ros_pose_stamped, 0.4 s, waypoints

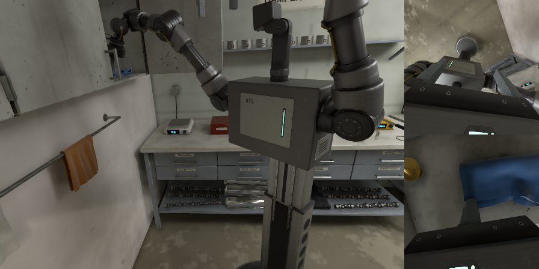R 395 -716 1550, 26 -26 -93, -70 -71 1, 0. L 314 -40 1717, 0 0 -100, 0 -100 0, 110. Camera 764 424 1611, -59 -73 -36, -76 64 -6
right_pose: {position: {x: 0.3950, y: -0.7161, z: 1.5498}, orientation: {x: 0.909, y: -0.372, z: 0.173, w: 0.074}}
right_gripper: {position: 0.0000}
left_pose: {position: {x: 0.3142, y: -0.0403, z: 1.7173}, orientation: {x: 1.000, y: 0.000, z: 0.000, w: 0.001}}
left_gripper: {position: 0.1100}

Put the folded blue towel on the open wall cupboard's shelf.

right_pose: {position: {x: 0.4082, y: -0.7129, z: 1.5653}, orientation: {x: 0.909, y: -0.351, z: 0.160, w: 0.157}}
right_gripper: {position: 0.0282}
left_pose: {position: {x: 0.3142, y: -0.0402, z: 1.7173}, orientation: {x: 1.000, y: 0.000, z: 0.000, w: 0.001}}
